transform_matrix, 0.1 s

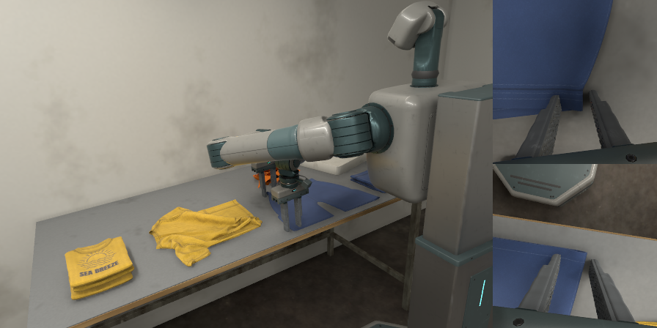R 345 254 14, 1 -4 -100, -7 100 -4, 42. L 644 189 14, 0 -4 -100, -7 100 -4, 42. Base. Camera -599 823 665, 86 -37 -34, -42 -90 -8
right matrix: -0.998 -0.070 0.006 0.345 -0.070 0.997 -0.041 0.254 -0.003 -0.041 -0.999 0.014; gripper: 0.042
left matrix: -0.998 -0.070 0.001 0.644 -0.070 0.997 -0.043 0.189 0.002 -0.043 -0.999 0.014; gripper: 0.042
base: 0.000 0.000 0.000

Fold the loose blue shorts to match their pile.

right matrix: -0.998 -0.070 0.005 0.345 -0.070 0.997 -0.041 0.252 -0.002 -0.041 -0.999 0.014; gripper: 0.031
left matrix: -0.998 -0.070 0.001 0.644 -0.070 0.997 -0.044 0.187 0.002 -0.044 -0.999 0.013; gripper: 0.032
base: 0.000 0.000 0.001
